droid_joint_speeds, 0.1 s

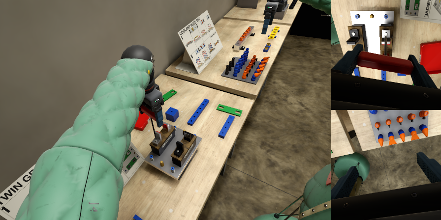R joints 28 99 0 107 -73 114 -161, 512 -671 318, 0 0 -100, 0 -100 0, 110. L joints 133 33 -117 105 -56 82 137, 701 90 281, 0 0 -100, 97 -24 0, 83. Torso joints 481. Base. Camera 376 408 738, 45 -56 -70, -83 -54 -11

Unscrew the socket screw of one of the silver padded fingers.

[-0.05, 0.02, 0.05, -0.01, 0.02, -0.01, 0.00, 0.00, -0.18, 0.07, 0.25, 0.01, -0.14, 0.16, -1.88, 0.45, -0.010, 0.000, 0.000, 0.00]
